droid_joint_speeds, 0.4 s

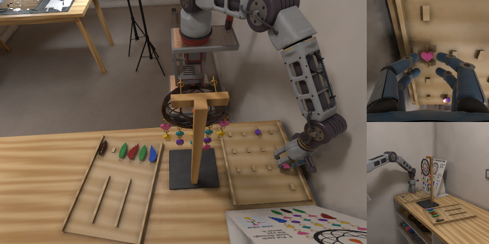R joints -25 71 57 0 52 115, 891 310 844, 1 0 -100, 1 -100 0, 35, tips 18 -25 147, 18 25 146, -18 25 146, -18 -25 146. Torso joints 513. Base. Camera 1146 -105 1551, -56 1 -83, 6 100 -2

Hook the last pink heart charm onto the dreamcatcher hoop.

[0.00, 0.06, -0.03, 0.00, -0.03, 0.00, 0.72, 0.000, 0.000, 0.000, 0.000, 0.000, 0.000, 0.000, 0.000, 0.000, 0.000, 0.000, 0.000, 0.000, 0.000, 0.000, 0.000]
